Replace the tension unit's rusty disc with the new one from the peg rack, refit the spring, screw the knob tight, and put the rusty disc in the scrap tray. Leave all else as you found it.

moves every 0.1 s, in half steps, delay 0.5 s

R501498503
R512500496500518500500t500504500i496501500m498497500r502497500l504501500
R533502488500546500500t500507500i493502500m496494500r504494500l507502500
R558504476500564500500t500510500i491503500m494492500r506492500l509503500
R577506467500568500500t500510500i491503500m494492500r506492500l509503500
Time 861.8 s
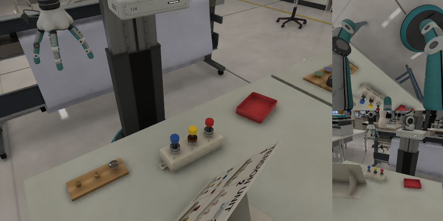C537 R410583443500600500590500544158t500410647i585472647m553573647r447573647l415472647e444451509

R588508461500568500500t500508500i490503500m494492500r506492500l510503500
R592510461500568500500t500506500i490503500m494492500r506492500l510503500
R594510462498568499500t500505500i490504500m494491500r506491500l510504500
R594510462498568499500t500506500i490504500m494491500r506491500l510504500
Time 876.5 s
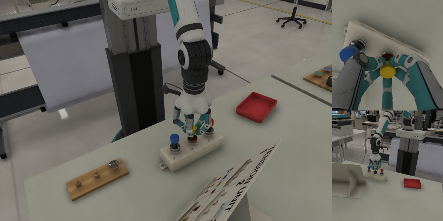C537 R514629395500600500599500516022t500481646i518494646m511516646r488515646l482493646e489496465

R499496502501396498500
R497496501498422499500
R497496501498464499500
hold
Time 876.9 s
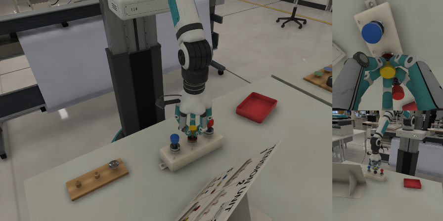C537 R514629395500600500558500582022t500481646i518494646m512516646r489515646l482494646e489496465

Rt500506497i490505494m495493495r505490494l510505494
hold
hold
R499496502500502500500t500504498i493503496m496494497r504493496l507503496
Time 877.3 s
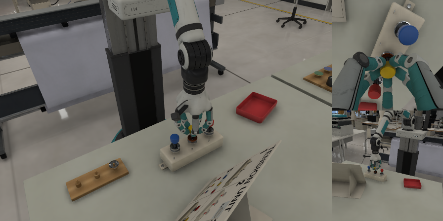C537 R514629395500600500490500600022t500481646i518494646m512516646r489515646l482494646e489496465

Rt500501499i498501499m499498499r501498499l502501499
R499496502500504500500t500499500i500499500m500500501r500500501l499500500
R499496502500514500500i501500500m500501500r499500500
R499498502500548500500t500499500m500501500r499500500l499500500
R497498501500584500500i501500500m500501499r499500499
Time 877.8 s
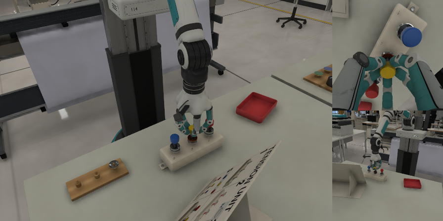C537 R514629395500600500487500599023t500481646i518494646m512516646r488516646l482494646e489496465

R497498501500602500500t500497500i503500500m502503500r498502500l497499500
R497498501500604500500m502503500r498503500
R499498502500604500500i503499500r498503500l497499500
R499498502500606500500t500498500m500501500l498499500
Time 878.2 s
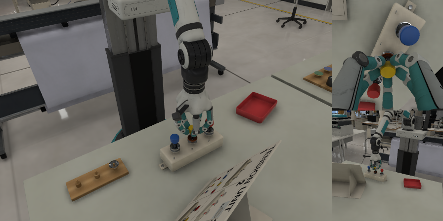C537 R514628395500600500497500600026t500479646i520493647m513517647r488517647l480494647e489496465

R497500501500606500500
R497500501500604500500
R497498501500604500500
R499496502500604500500
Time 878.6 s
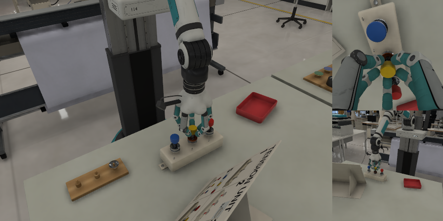C537 R514628395500600500566500575032t500477646i523493647m515520646r486519647l478493647e489496465

R498498504500604500500
R497498503500604500500
R497498501500606500500
R497498501500606500500
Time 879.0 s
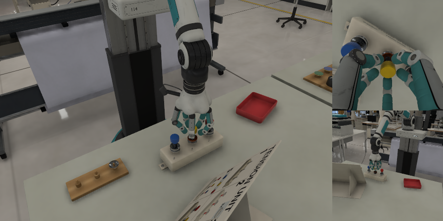C537 R514629395500600500600500505034t500475646i524492647m515520646r485520647l476492647e489496465

R497498501500604500500
R497498501500604500500
R499498502498604499500
R499498502498604499500
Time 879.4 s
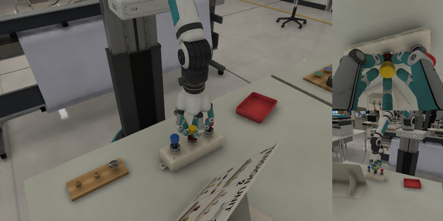C537 R514628395500600500574500433034t500475646i524492647m515520646r485520647l476492647e489496466

R497498501500604500500
R497498501501606498500
R497498501500606500500
R497498501500604500500
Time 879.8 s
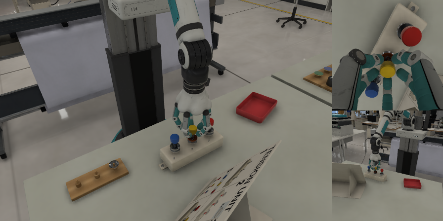C537 R514628395500600500504500400034t500475646i524492647m514520646r485520647l476492647e489496465

R499498502500604500500
R499498502500604500500
R499498502498604499500
R497498501498604499500
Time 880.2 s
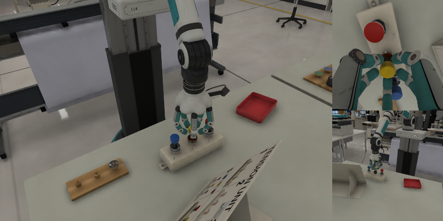C537 R514628395500600500431500427034t500475646i524492647m514520646r485520647l476492647e489496465

R497498501500606500500
R497498501500606500500
R499498502500604500500
R499498502500576500500
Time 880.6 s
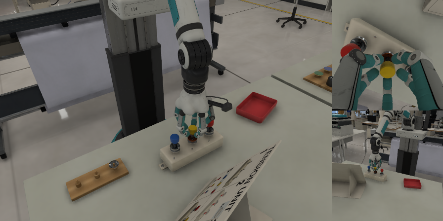C537 R514628395500600500400500498034t500475646i524492647m514520646r485520647l476492647e489496465

R499498502500534500500
hold
hold
Rt500501501i498501500m499499501r502498500l502501500
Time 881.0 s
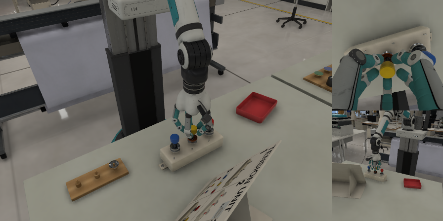C537 R514629395500600500428500570034t500475646i524492647m514520646r485520647l476492647e489496465

R497498501500498500500t500504501i495502500m498496501r503496500l505502500
R497498501500496500500i495502500m497496500r503496500
R497498501500486500500t500506500i494502500m496495500r504496500l505502500
R497498501500452500500t500503498i497501498m498497498r502497498l503501498
R497498501500416500500t500505497i492502496m495493496r505493496l508502496
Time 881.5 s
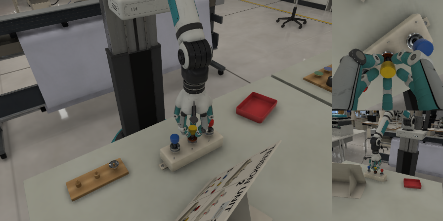C537 R514628395500600500448500585034t500475646i524492647m514520646r485520647l476492647e489496466

R497498501500398500500t500509495i487504492m492488492r509489492l513505492
R499496502500394500500t500510495i485504492m492487492r510488492l514506492
R499496502500396500500i486504492r509489492
R497496501501396498500
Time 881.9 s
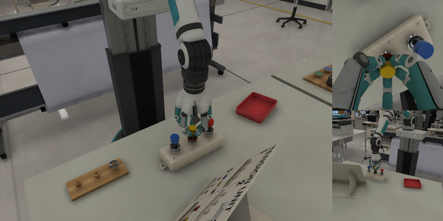C537 R514628395500600500440500580025t500480647i520494648m512517648r488517647l480494647e489496465

R497496501501394498500
R497496501500394500500
R499496502500396500500
R499496502500396500500
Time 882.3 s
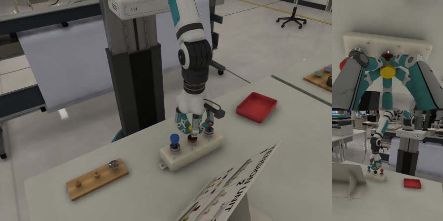C537 R514629395499600500401499517022t500481646i518494646m511516646r488515646l482494646e489496465

R497496501500396500500
R497496501500396500500
R497496501500394500500
R497496501500394500500
